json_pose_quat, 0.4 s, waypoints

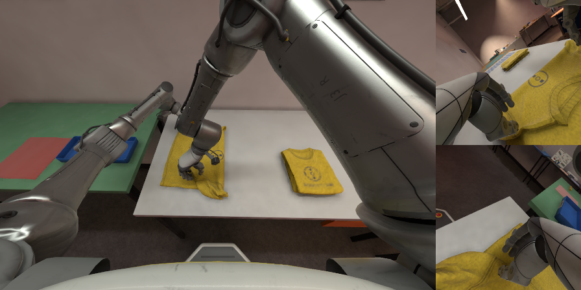R 441 98 879, 4 -17 -98, -25 95 -17, 25, tips 15 30 134, 25 71 135, 7 71 135, -11 72 131. L 700 106 883, -7 -30 -95, 20 93 -31, 26, tips 15 -30 134, 25 -72 135, 7 -72 135, -11 -73 132. Base. Head 0 50. Camera 134 2 1449, 64 0 -77, 0 -100 0
{"right": {"position": [0.441, 0.098, 0.879], "rotation": [0.010, -0.128, 0.988, -0.087], "gripper": 0.025, "thumb": [0.015, 0.030, 0.134], "index": [0.025, 0.071, 0.135], "middle": [0.007, 0.071, 0.135], "ring": [-0.011, 0.072, 0.131]}, "left": {"position": [0.700, 0.106, 0.883], "rotation": [0.018, -0.104, -0.982, 0.157], "gripper": 0.026, "thumb": [0.015, -0.030, 0.134], "index": [0.025, -0.072, 0.135], "middle": [0.007, -0.072, 0.135], "ring": [-0.011, -0.073, 0.132]}, "base": [0.000, 0.000, 0.000], "head": [0.001, 0.874]}

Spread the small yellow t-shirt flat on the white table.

{"right": {"position": [0.439, 0.100, 0.874], "rotation": [0.016, -0.132, 0.986, -0.105], "gripper": 0.040, "thumb": [0.015, 0.024, 0.134], "index": [0.025, 0.078, 0.136], "middle": [0.007, 0.077, 0.135], "ring": [-0.011, 0.078, 0.131]}, "left": {"position": [0.700, 0.109, 0.878], "rotation": [0.019, -0.104, -0.976, 0.193], "gripper": 0.041, "thumb": [0.014, -0.024, 0.134], "index": [0.025, -0.077, 0.136], "middle": [0.007, -0.077, 0.135], "ring": [-0.011, -0.078, 0.132]}}
